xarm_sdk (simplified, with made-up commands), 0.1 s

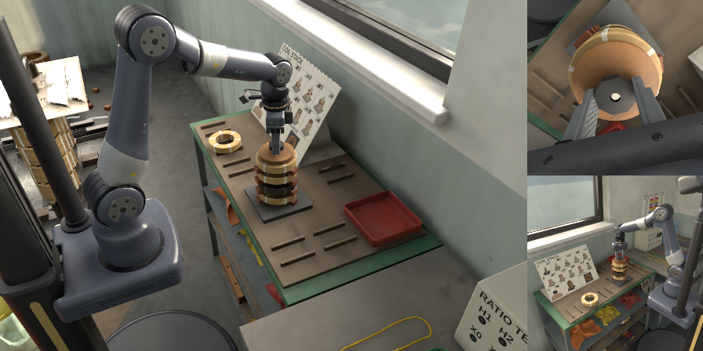R 500 88 218, 0 0 -100, 43 90 0, 40. Base. Camera 119 -799 881, 28 73 -62, 92 -39 -4
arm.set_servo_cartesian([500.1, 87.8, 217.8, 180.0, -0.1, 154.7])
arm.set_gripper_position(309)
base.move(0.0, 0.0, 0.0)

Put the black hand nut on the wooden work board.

arm.set_servo_cartesian([500.4, 87.2, 218.7, 180.0, -0.1, 176.6])
arm.set_gripper_position(229)
